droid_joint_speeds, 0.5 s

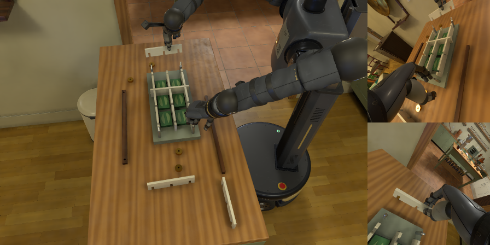R joints 106 -4 -103 65 -94 112 -43, 570 -3 131, 0 0 -100, 28 -96 0, 2, tips 15 38 125, 23 55 126, 6 56 125, -10 43 56, -22 42 50. L joints 3 137 -29 126 -14 19 123, 396 375 111, -1 1 -100, -87 50 1, 34, tips 15 -22 125, 23 -71 126, 6 -71 125, -10 -40 66, -21 -39 60. Torso joints 644. Base. Camera 365 1006 930, 9 -61 -79, -99 -14 0

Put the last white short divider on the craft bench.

[0.09, 0.23, -0.33, 0.18, 0.13, -0.29, -0.04, 1.00, 0.000, 0.000, 0.000, 0.000, 0.000, 0.000, 0.000, 0.000, 0.000, 0.000, 0.000, 0.000, 0.000, 0.000, 0.000, -0.74, 0.00, 0.98, -0.25, -0.01, 0.17, -0.08, 0.65, 0.000, 0.000, 0.000, 0.000, 0.000, 0.000, 0.000, 0.000, 0.000, 0.000, 0.000, 0.000, 0.000, 0.000, 0.000, 0.000, 0.000, 0.000, 0.000]
